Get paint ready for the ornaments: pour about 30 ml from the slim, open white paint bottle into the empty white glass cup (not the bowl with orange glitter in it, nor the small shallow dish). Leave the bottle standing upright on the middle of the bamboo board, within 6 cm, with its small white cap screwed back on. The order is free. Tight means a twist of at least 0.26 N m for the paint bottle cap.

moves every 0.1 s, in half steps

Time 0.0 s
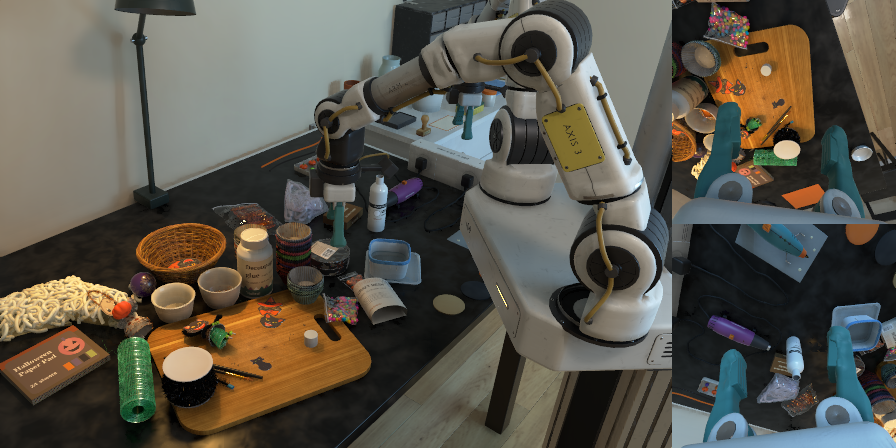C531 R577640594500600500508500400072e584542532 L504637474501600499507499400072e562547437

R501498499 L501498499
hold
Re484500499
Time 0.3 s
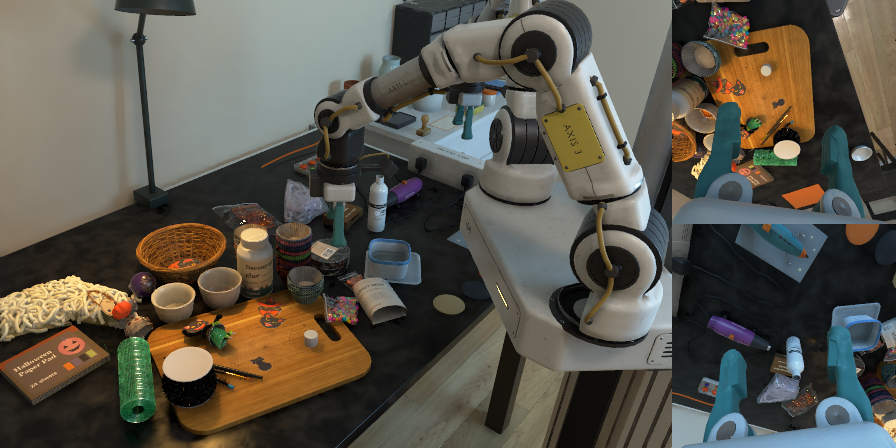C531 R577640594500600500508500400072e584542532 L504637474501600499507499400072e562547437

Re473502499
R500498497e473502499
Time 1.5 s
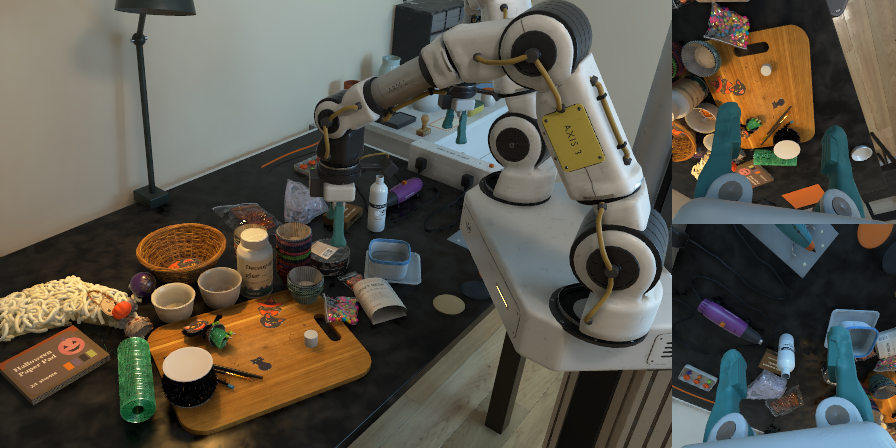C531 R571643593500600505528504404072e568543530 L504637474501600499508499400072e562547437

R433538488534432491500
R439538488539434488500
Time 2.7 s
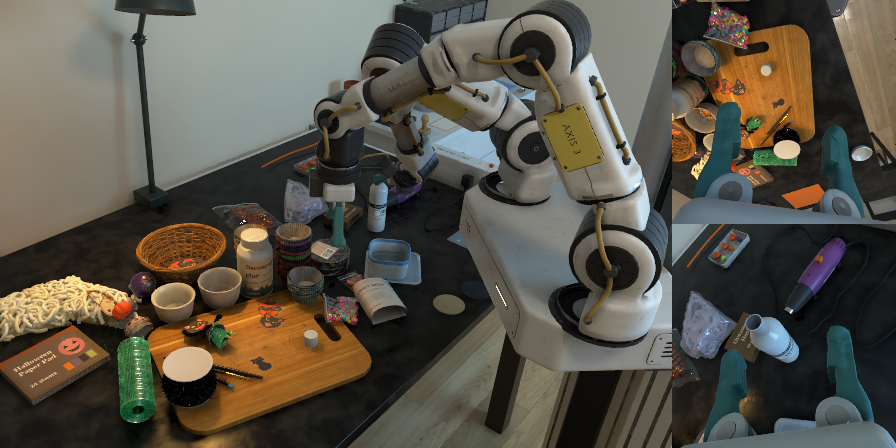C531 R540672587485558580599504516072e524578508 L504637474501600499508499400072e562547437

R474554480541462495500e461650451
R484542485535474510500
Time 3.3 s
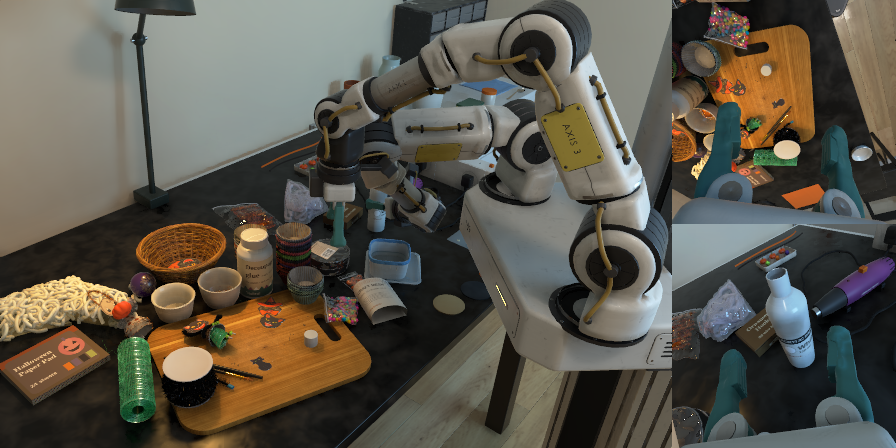C531 R536682584465534587593499538072e518606500 L504637474501600499507499400072e562547437

hold
hold
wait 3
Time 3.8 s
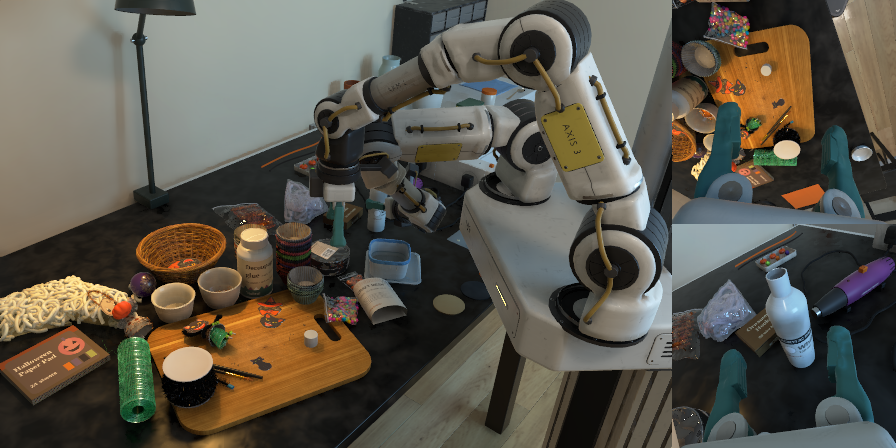C531 R536682584465534587593499538072e518606500 L504637474501600499508499400072e562547437

R500500508
R497506520
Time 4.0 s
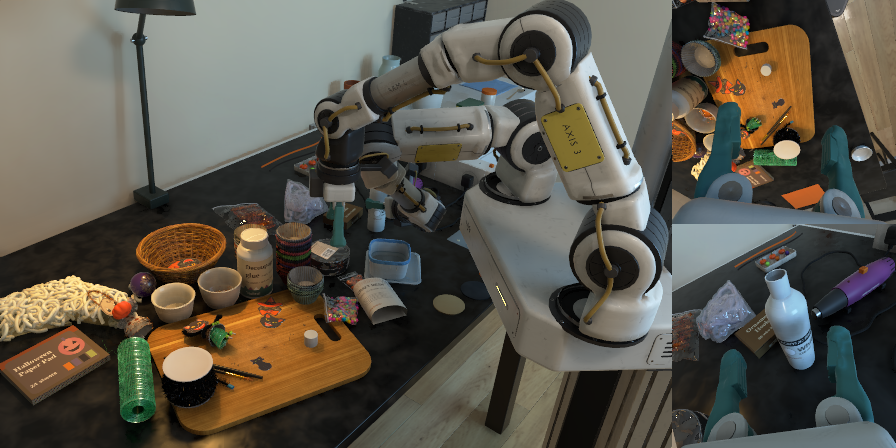C531 R536683585465534587593499537072e518606501 L504637474501600499508499400072e562547437

R493514535
R491518547
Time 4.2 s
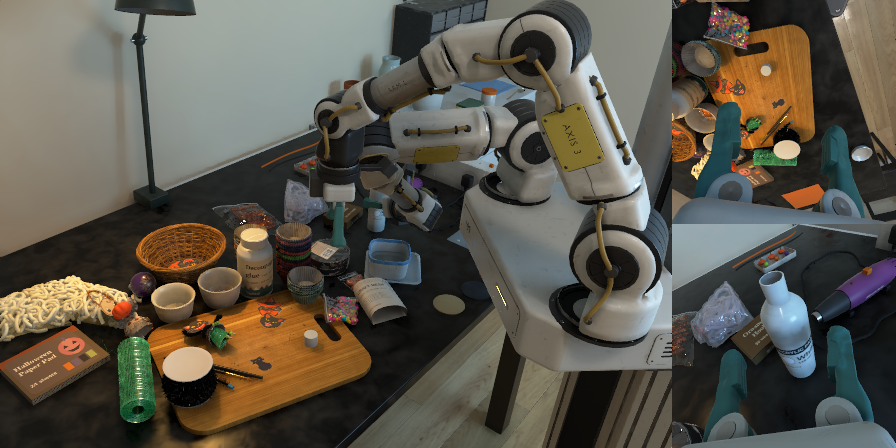C531 R535685590465534587593499537072e518608503 L504637474501600499508499400072e562547437

R489516551
R489514545
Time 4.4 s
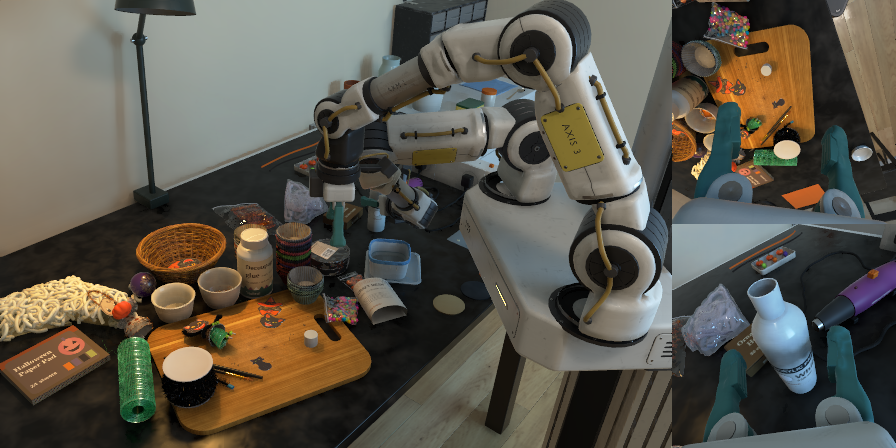C531 R533687595465534587593499538072e518611507 L504637474501600499508499400072e562547437

R493510533
R497504517e502504521
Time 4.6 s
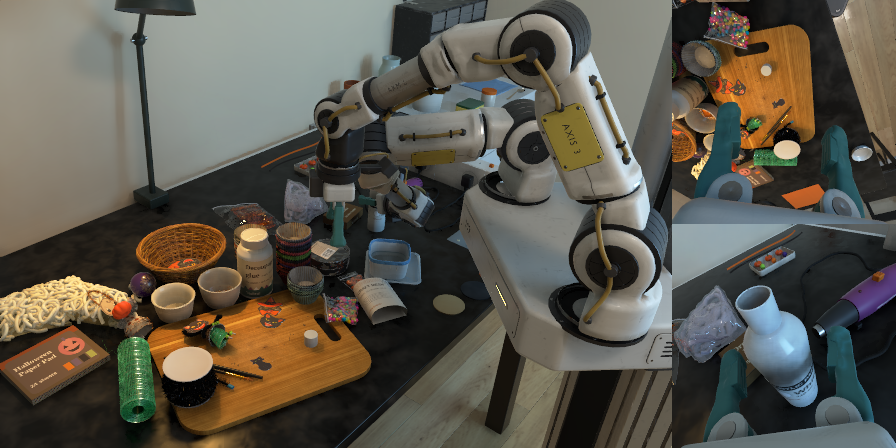C531 R532688598465534587593499538072e518613509 L504637474501600499507499400072e562547437

R500500506
hold
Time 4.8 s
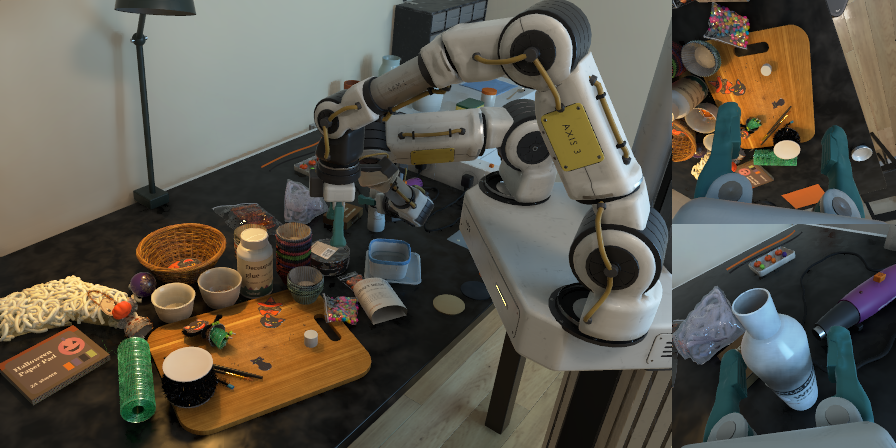C531 R532688599465534587593499538072e518612511 L504637474501600499508499400072e562547437

hold
R501498499500500500462
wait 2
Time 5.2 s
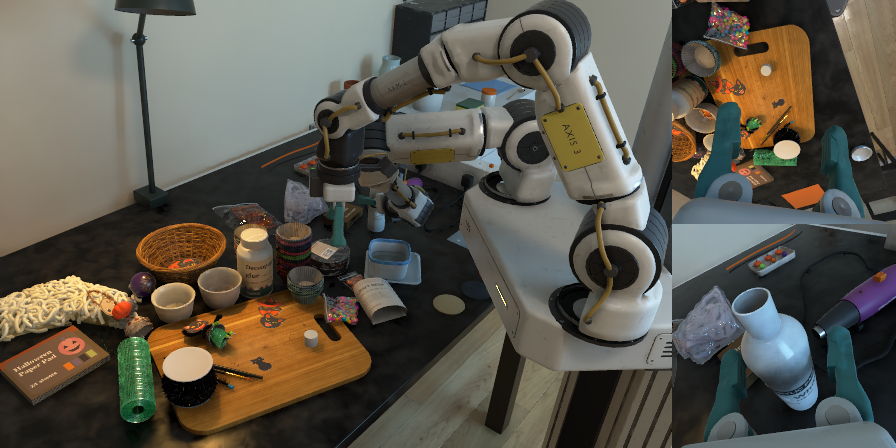C531 R532688599465534587593499538070e518612511 L504637474501600499508499400072e562547437

hold
hold
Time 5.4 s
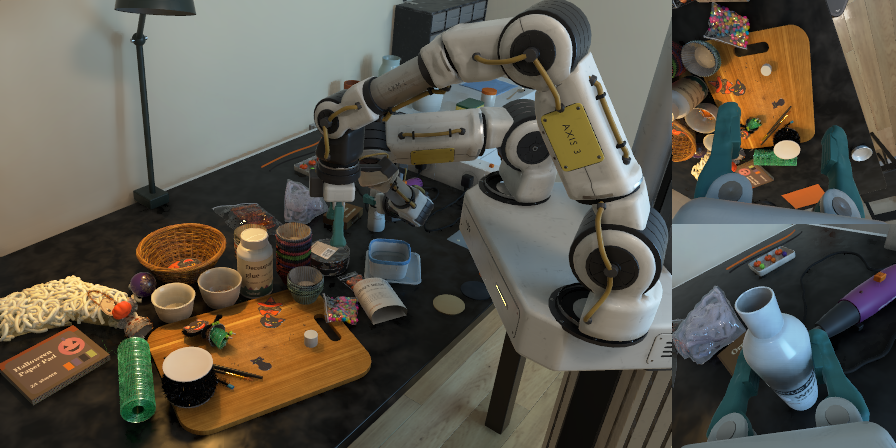C531 R532688599465534587593499538041e518612511 L504637474501600499508499400072e562547437

hold
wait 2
R501494499500500500490
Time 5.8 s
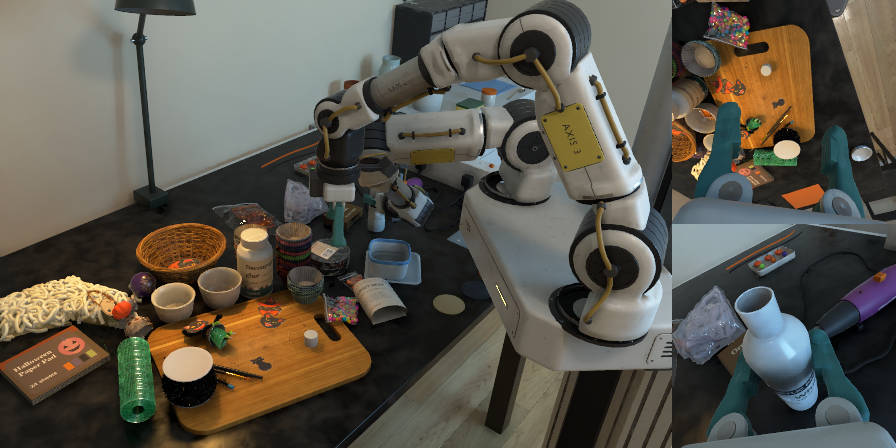C531 R532688599465534587593499537041e518612511 L504637474501600499508499400072e562547437

R503484497
R503466497
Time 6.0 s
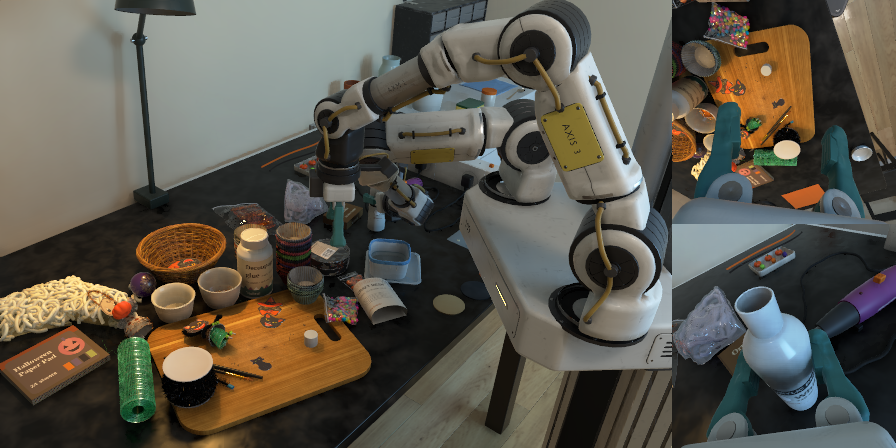C531 R532687599465535587593499537041e518612511 L504637474501600499508499400072e562547437

R503442497
R503420497
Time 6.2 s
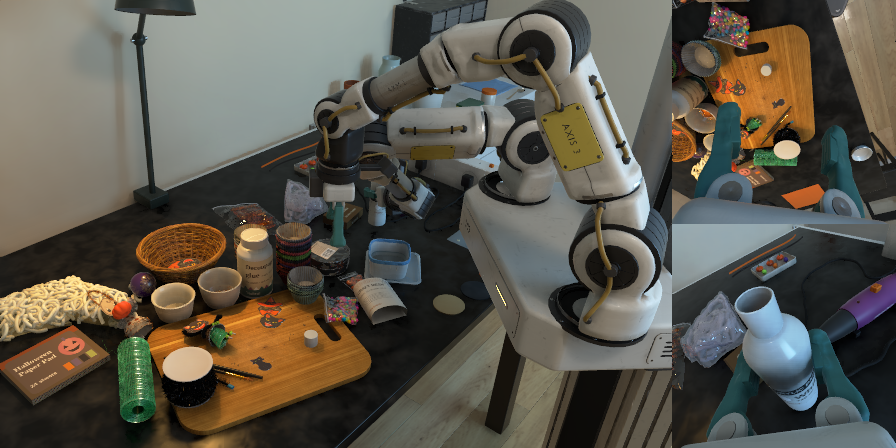C531 R532682599465535587593499538040e518607509 L504637474501600499508499400072e562547437

R494408492
R483406483e511414463
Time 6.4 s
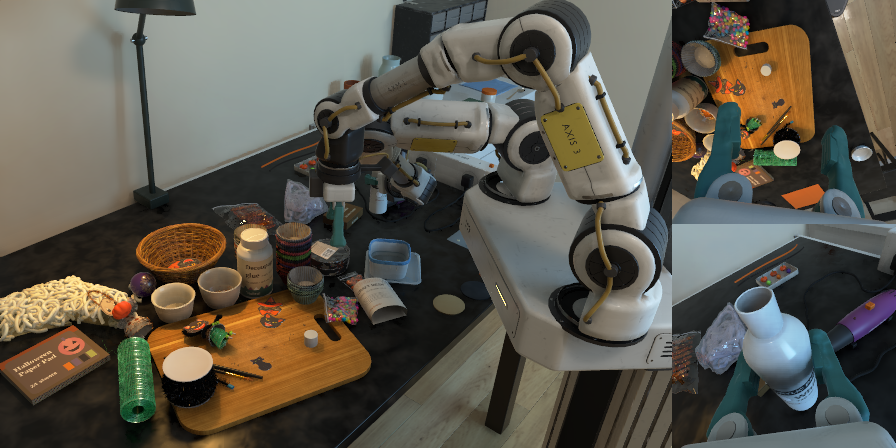C531 R532672598465535587593499538040e518599506 L504637474501600499508499400072e562547437

R466410466e521408447
R451414452e533408429
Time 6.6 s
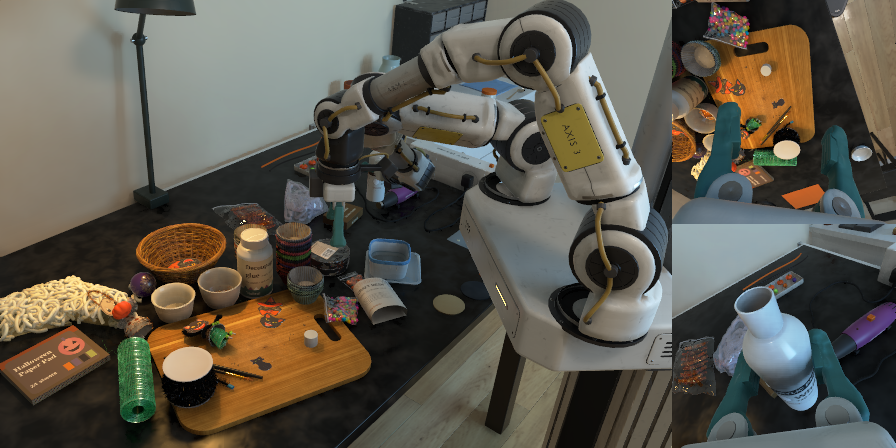C531 R530665596465535587593499537040e520589501 L504637474501600499508499400072e562547437

R444418448e546412425
R446426450e553416437
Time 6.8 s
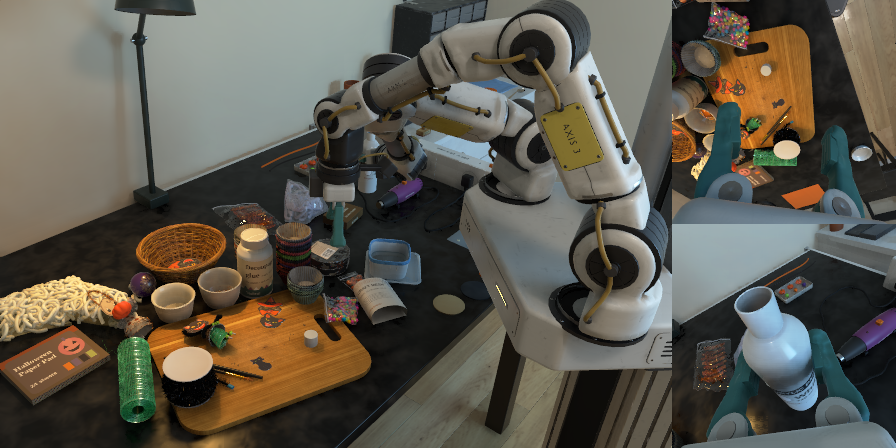C531 R523654589465535587593499537040e525579493 L504637474501600499508499400072e562547437

R460442461e548434463
R473460473e534458477
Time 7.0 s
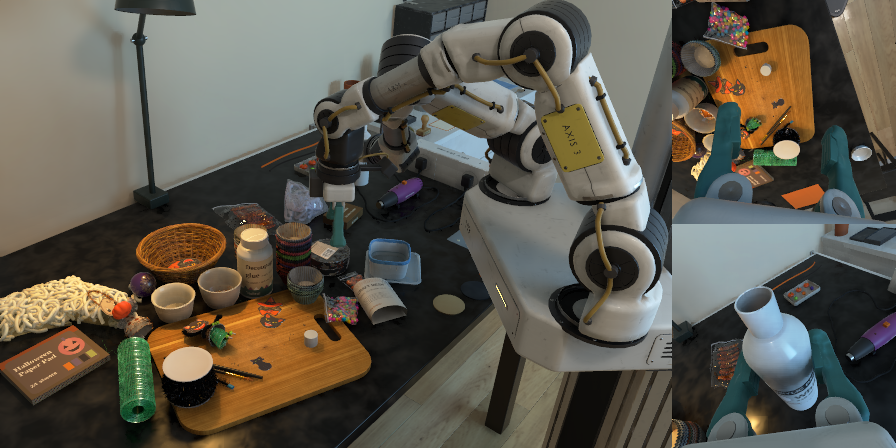C531 R518648585465535587593499537040e531571488 L504637474501600499508499400072e562547437

R487480487
hold
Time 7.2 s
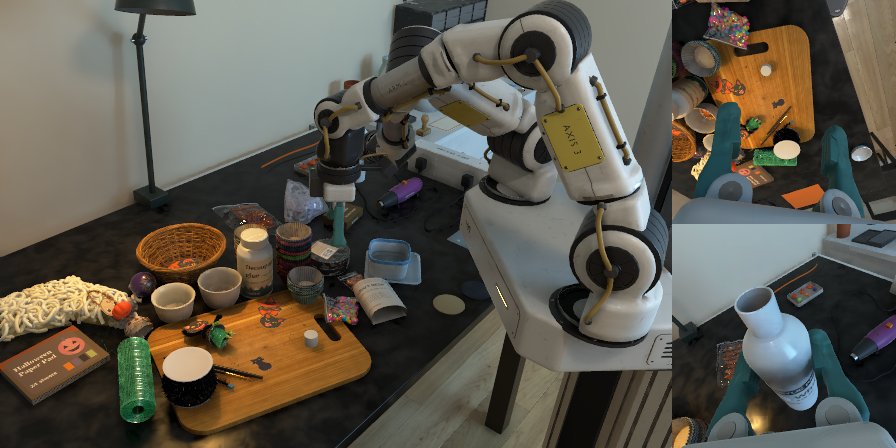C531 R516646583465535587593499537040e533569487 L504637474501600499507499400072e562547437

hold
hold
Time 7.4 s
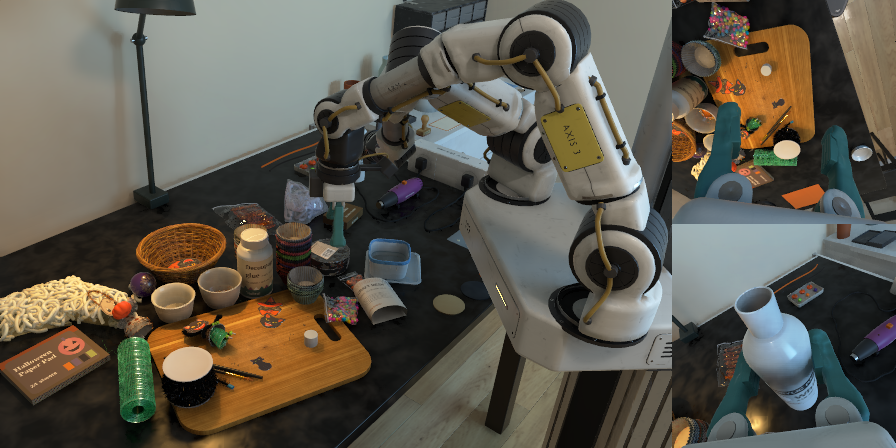C531 R516646584465534587593499537040e533569487 L504637474501600499508499400072e562547437

R490490487500498500500
R476484473500496500500e518484484
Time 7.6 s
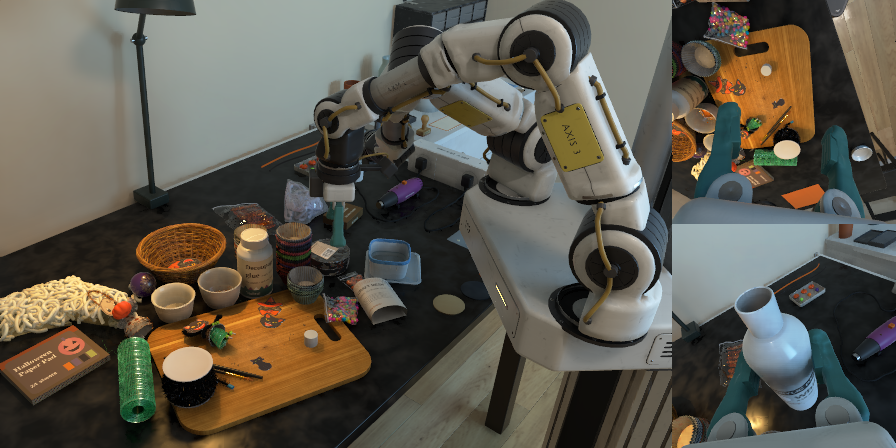C531 R514645582464535587592499538040e533568486 L504637474501600499508499400072e562547437

R456478451501490501500e531474477
R436476434501486501500e539470474 L503500497501502501500
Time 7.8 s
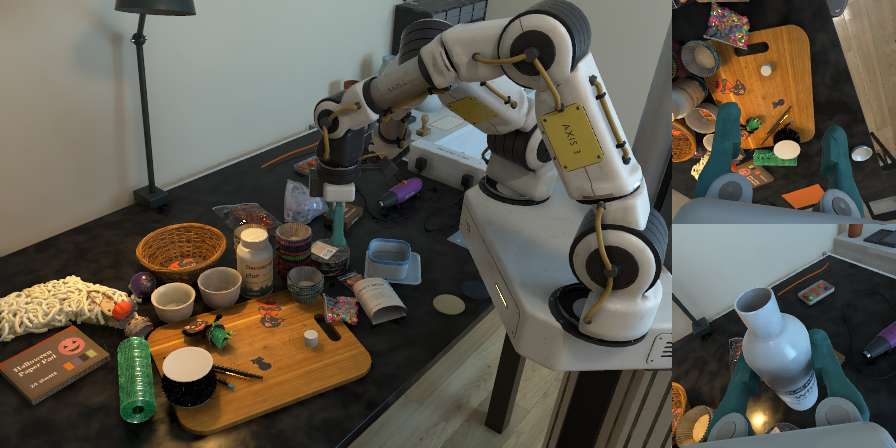C531 R509643576461534585591499542040e536566483 L504637474501600499507499400072e562547437

R424480423500482500500e538472476 L500502494503510506500
R419486420500478500500e531484474 L500506492504524510500
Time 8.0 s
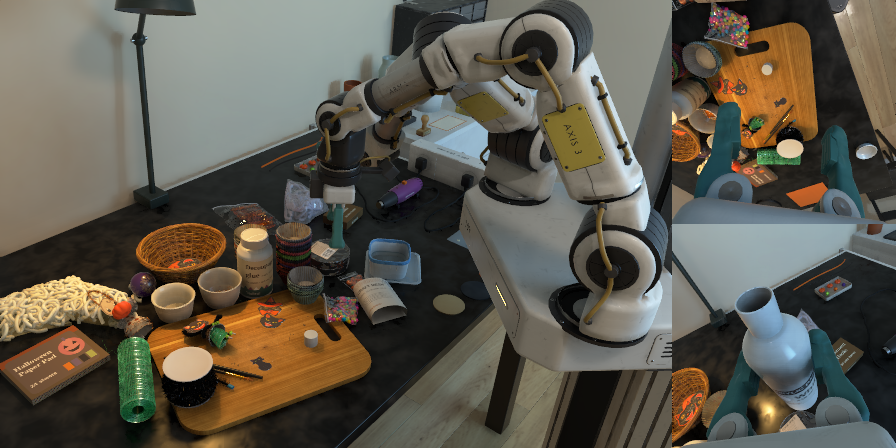C531 R501641568455535582588499548040e541562480 L504638474498600500502500400072e562547436

R414492419501474501500e522498471 L497514486509544520500
R413496417500474500500 L496520482512564528500
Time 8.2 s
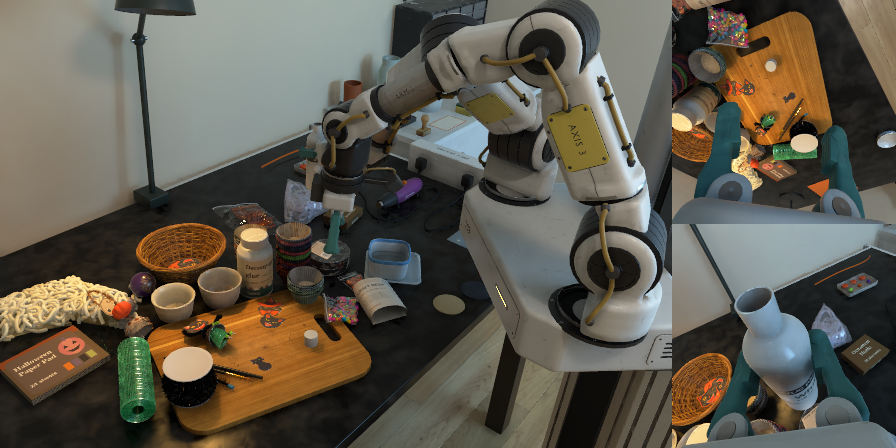C531 R491641560448534578583499556040e543562477 L503640472491599505483503402072e563546435

R416500417499472501500 L494522480509574534500
R419506417497472506500e501518473 L496522479507576538500
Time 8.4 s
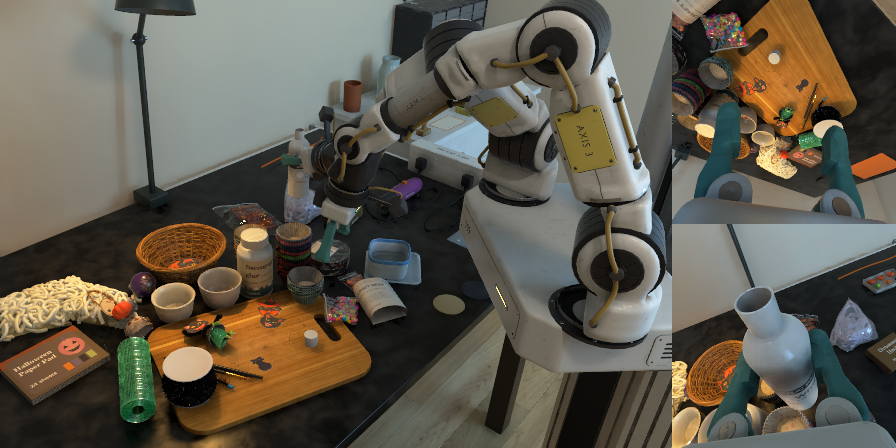C531 R482641551440534572577500564040e545563474 L502643470480597512456502410072e565545432

R417512419493472510500e495532468 L494522477505576541500
R417516419487472513500e495540465 L491522477500574545500
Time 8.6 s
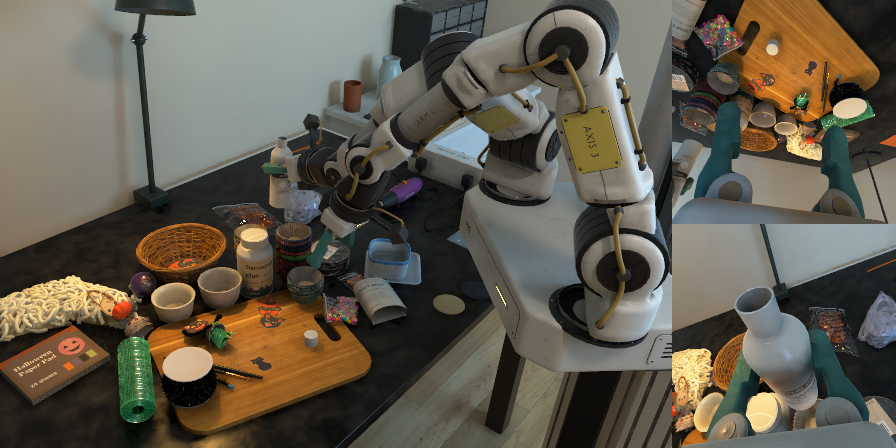C531 R473643543432534565570505571040e544566471 L501645468470593520433494426072e566543429

R416520417479474516500e488534480 L491524477495574548500
R419526417473476519500e477520506 L491522477492572551500
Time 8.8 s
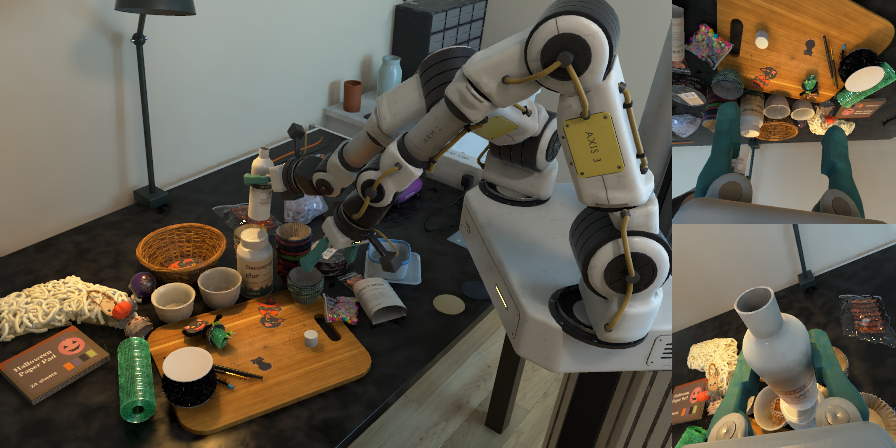C531 R463645534424534556563515576040e543571468 L500648466460588527418479447072e565543425

R420530419469478520500e468512524 L493522479491568552500
R420536422468476519500 L494522480488566555500
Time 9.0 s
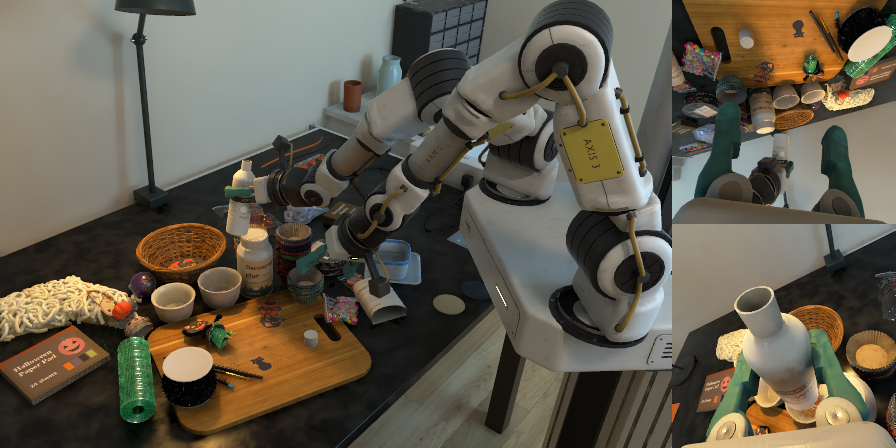C531 R455649525418534546555528578040e540572470 L499650464451580535413461469072e562544421

R420538422465474516500 L496522482485562558500
R421540423463472515500 L494522480484560560500
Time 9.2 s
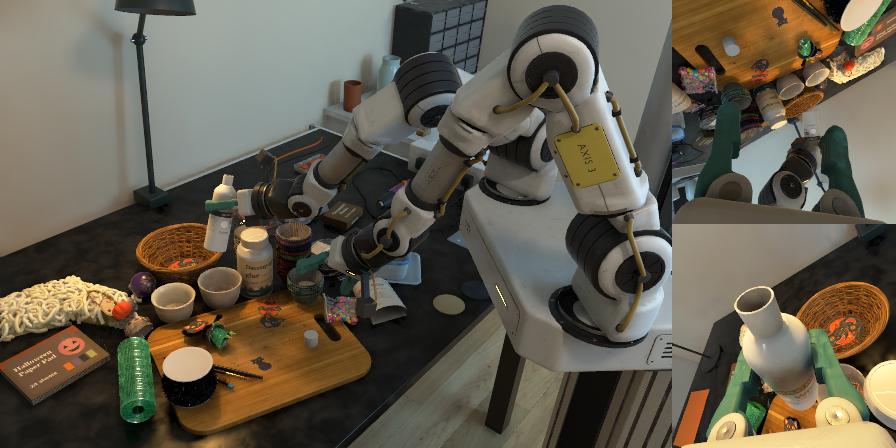C531 R446654517412534533546541579040e536575473 L498653462444571542419441491072e559546419

R426544424463472512500 L496522479481556562500
R431550427465470507500 L494522477479552567500
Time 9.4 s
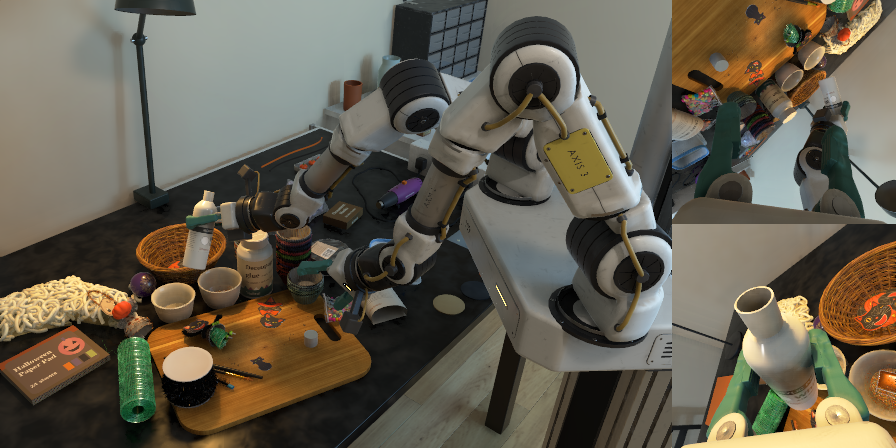C531 R437659508408534520536552577040e531579477 L497655460438561550436424512072e554549419

R436556431465470505500 L494522477477546570500
R441560437463470503500 L494522477475542571500
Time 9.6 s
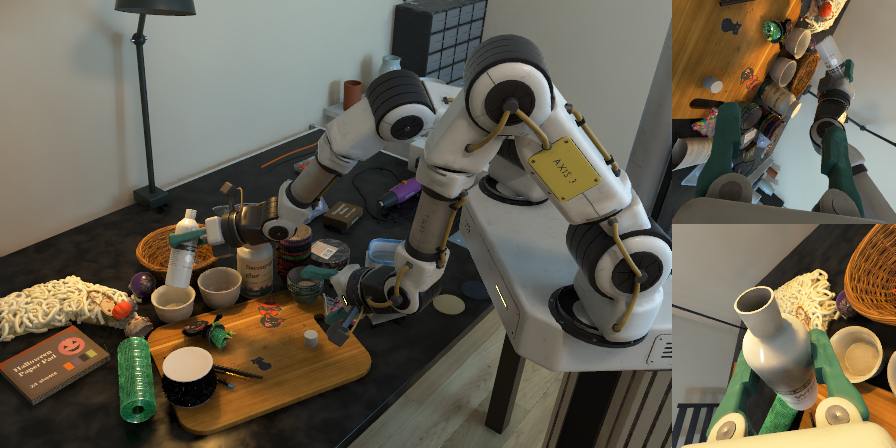C531 R430665501406535506528562573040e527584482 L497658457433549556460413528072e548554419

R448562441466470500500 L493522479474538572500e436568491
R456558448472472497500 L493522479472534574500
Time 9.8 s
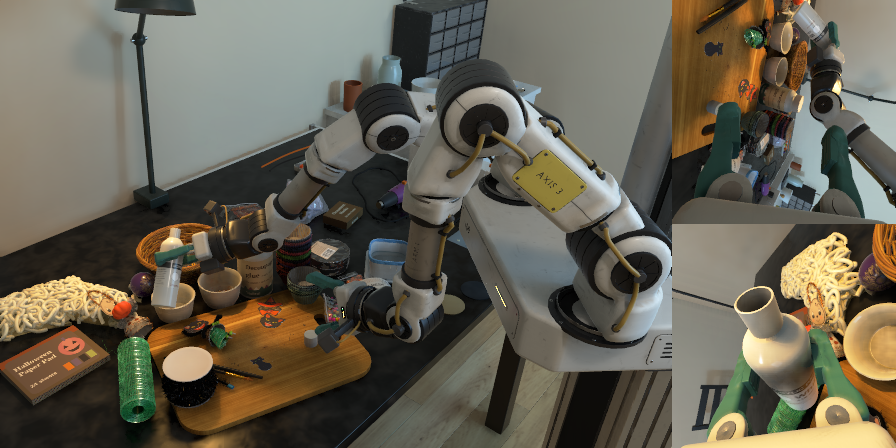C531 R426671496406534495522569569040e523591487 L496659456431540560481409538072e541560418

R471540464480480497500 L494522477470530577500
R489520483489488500500 L497524477465528578500
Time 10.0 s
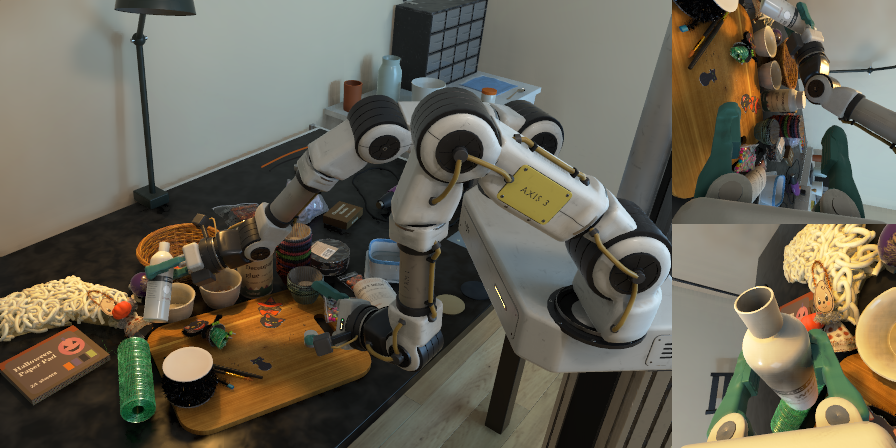C531 R422676492407535486517574565040e520598491 L495662453429527565511413548072e535568418

R500506497494494500500 L497528475457526578500
L494532472447522577500
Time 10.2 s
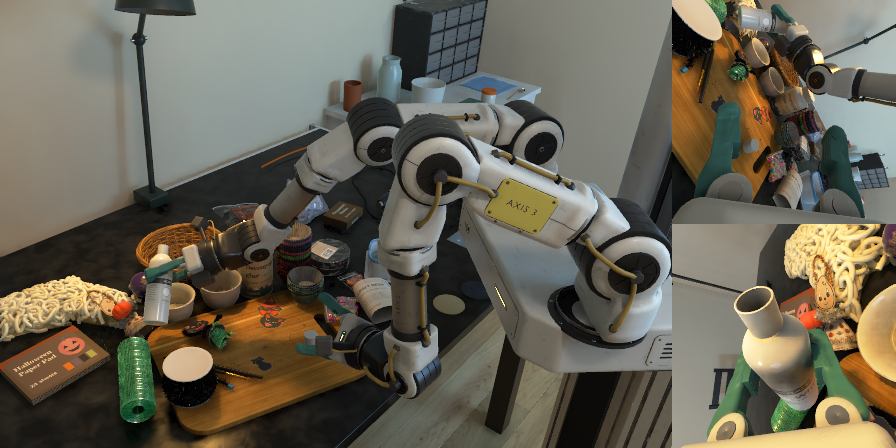C531 R421677491408534482516575564040e520599492 L495666450429515569545435561072e531577419

L494536469440520573500
L494542466437520570500
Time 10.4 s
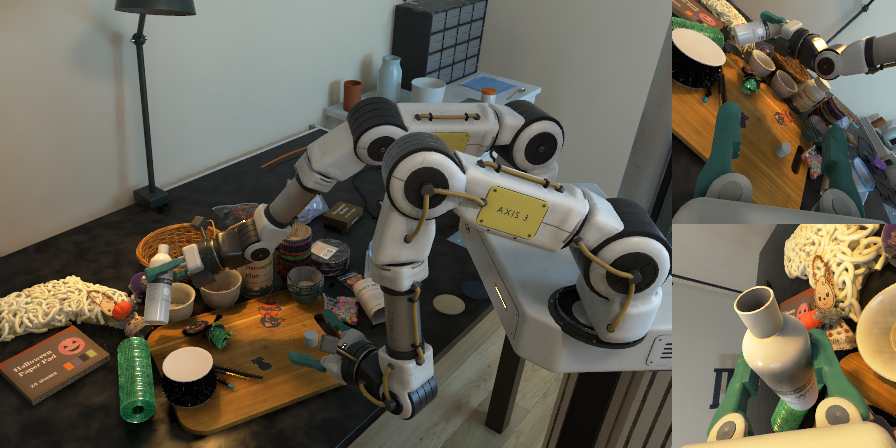C531 R421677491408534482516575564040e520599493 L494670446431513571564464568072e528583422

L491544463447516557500
L491542463459510541500e489560534
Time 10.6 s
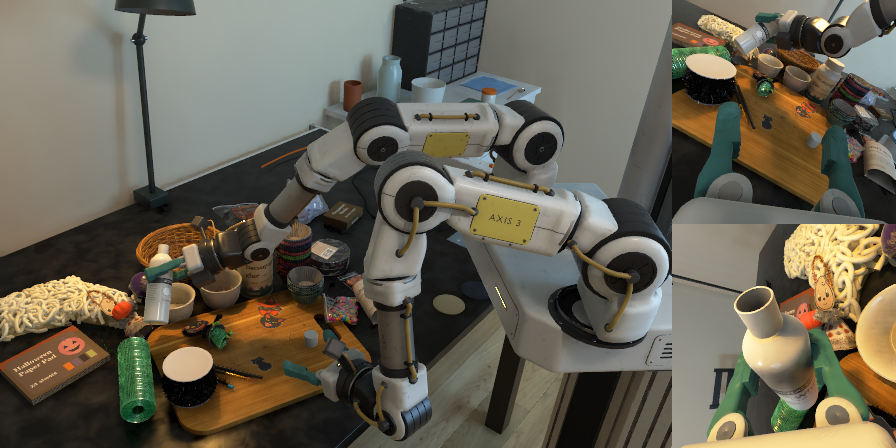C531 R421677491408534482516575564040e520599493 L493675442433513573572490569072e526590424

L494528475478504523500e495546534
L498514490e497526517
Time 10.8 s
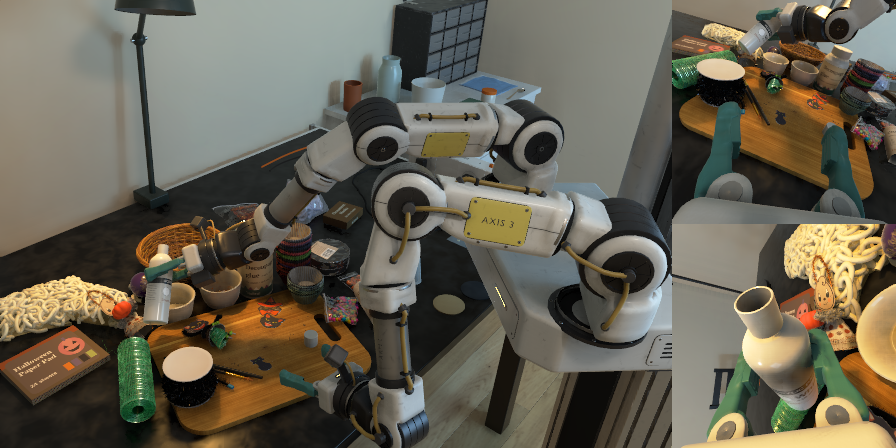C531 R421677491408534482516575564040e520599493 L492678440433513573574499568072e526595428

L500506497
hold
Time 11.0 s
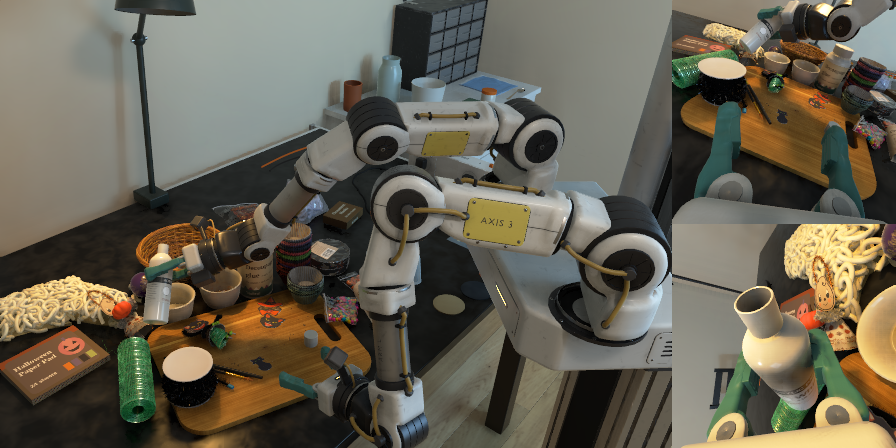C531 R421677491408534482516575564040e520599493 L492678440433513573573499568072e525596428

L501498499500500500500
hold
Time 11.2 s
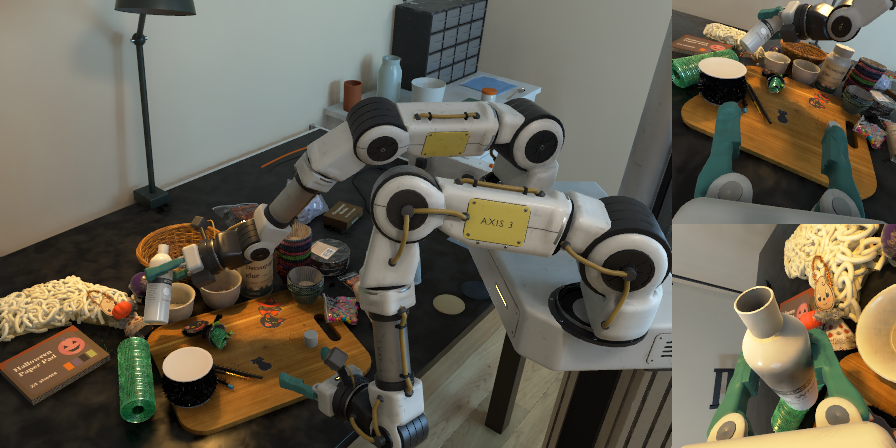C531 R421677491408534482516575564040e520599493 L492678440433513573574499568072e525596428

hold
hold
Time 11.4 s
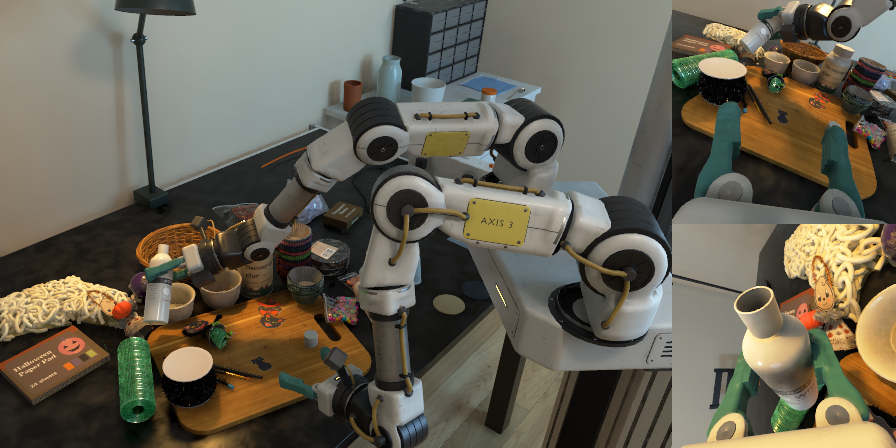C531 R421677491408534482516575564040e520599493 L492678440433513573574499568072e525596428

hold
hold
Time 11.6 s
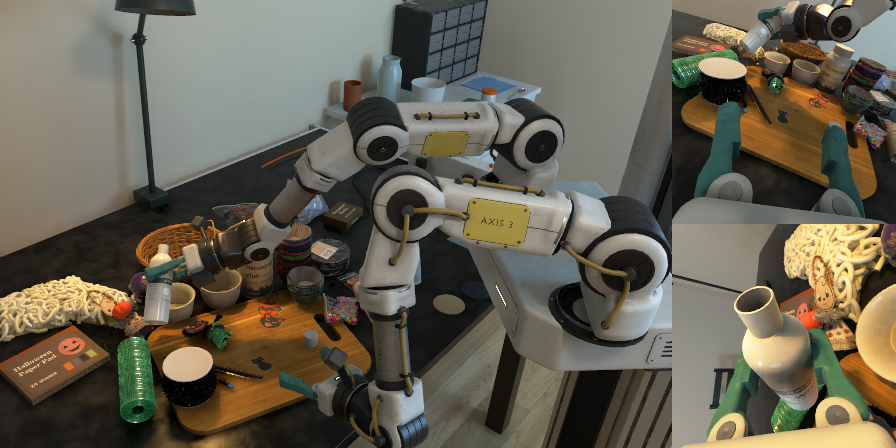C531 R421677491408534482516575564040e520599493 L492678440433513573573499568072e525596428

hold
hold
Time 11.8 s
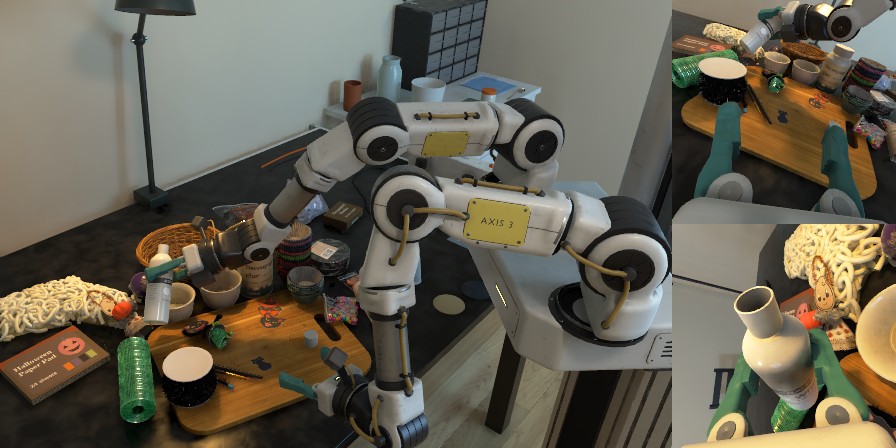C531 R421677491408534482516575564040e520599493 L492678440433513573573499568072e525596428

hold
hold
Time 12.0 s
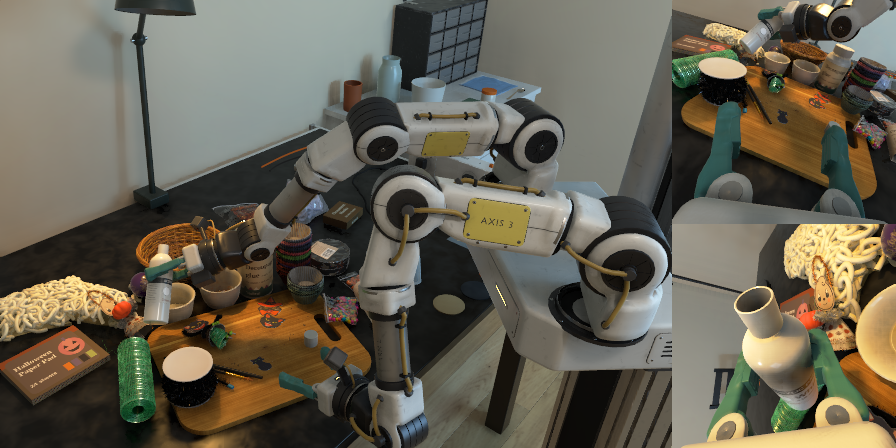C531 R421677491408534482516575564040e520599493 L492678440433513573573499568072e525596428

hold
hold
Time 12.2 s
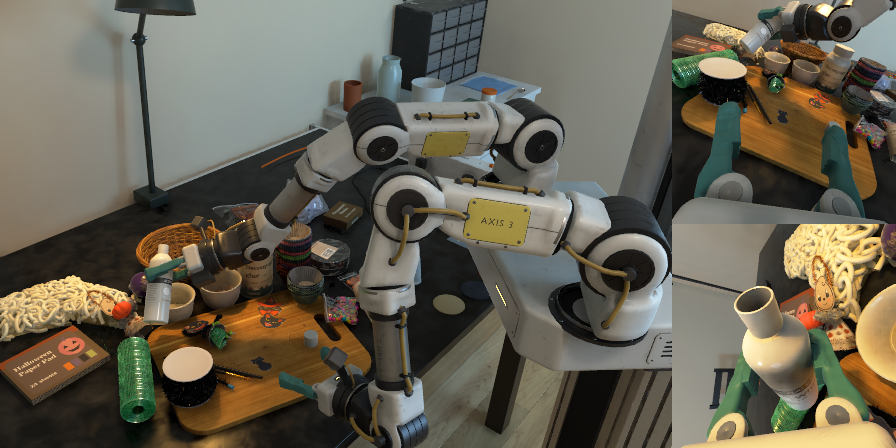C531 R421677491408534482516575564040e520599493 L492678440433513573573499568072e525596428

hold
hold
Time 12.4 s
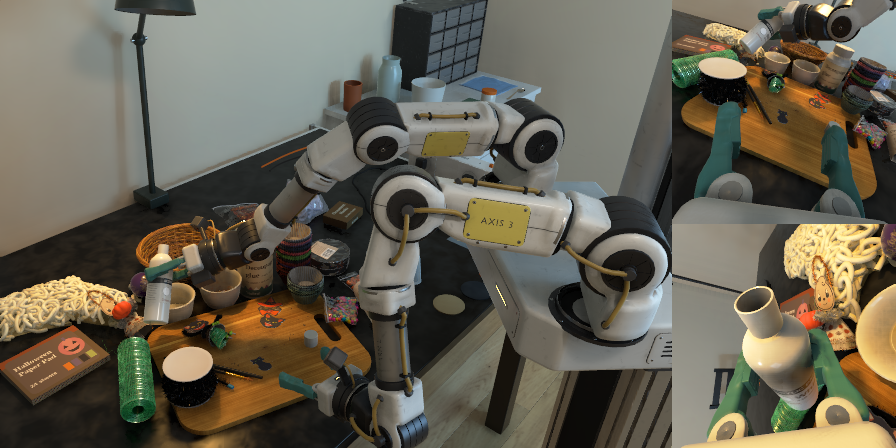C531 R421677491408534482516575564040e520599493 L492678440433513573573499568072e525596428

hold
hold
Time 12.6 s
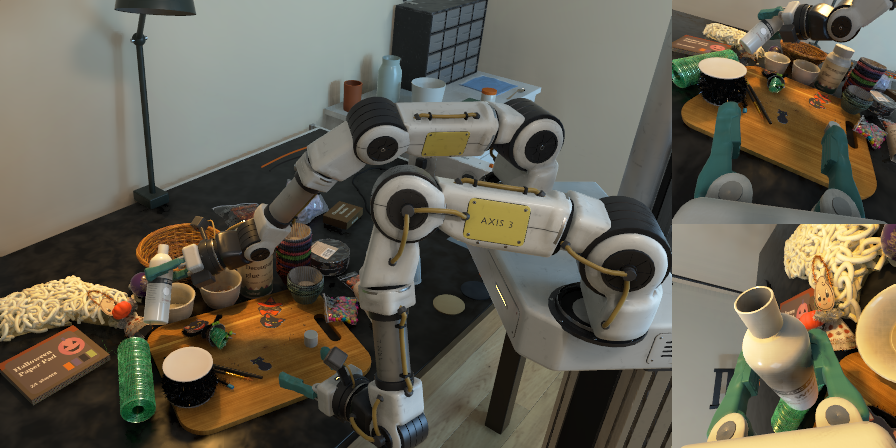C531 R421677491408534482516575564040e520599493 L492678440433513573573499568072e525596428

hold
hold
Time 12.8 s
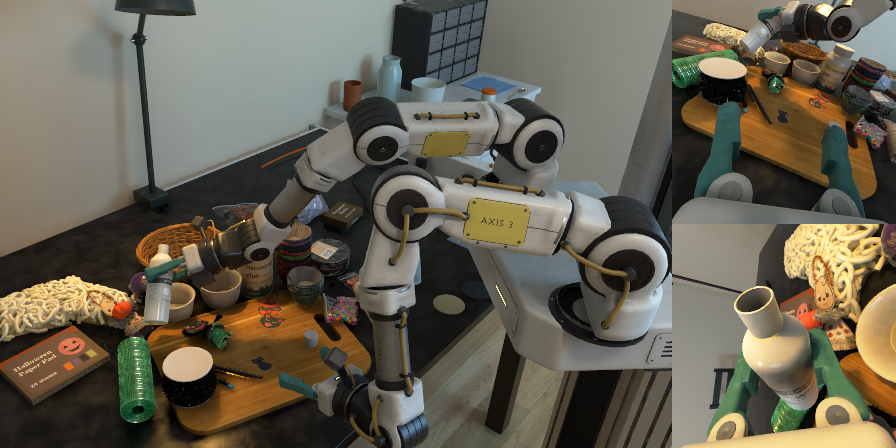C531 R421677491408534482516575564040e520599493 L492678440433513573573499568072e525596428

hold
hold
